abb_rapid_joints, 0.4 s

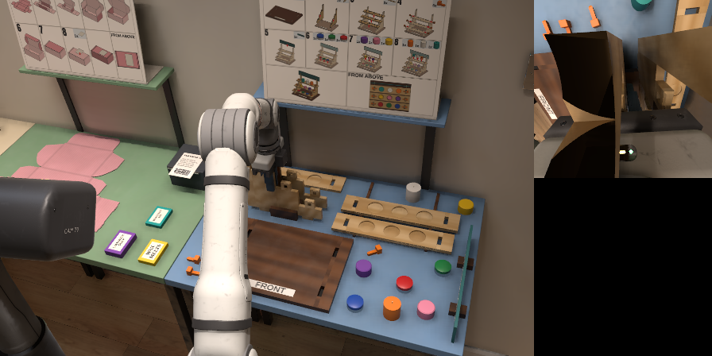R joints 9 44 81 0 55 -75, 683 -99 106, -1 0 -100, 92 -40 -1, 13. Torso joints 480. Base. Camera -417 -141 1090, 75 4 -66, -4 -99 -11
MoveAbsJ [9.0,44.3,80.6,-0.1,55.4,-75.4], vmax, fine, tool0;
g_MoveTo 13.3;
Set_torso [480.0];
Set_base [0.0,0.0,0.0];

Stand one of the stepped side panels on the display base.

MoveAbsJ [9.0,43.9,80.5,-0.1,55.9,-75.4], vmax, fine, tool0;
g_MoveTo 0.3;
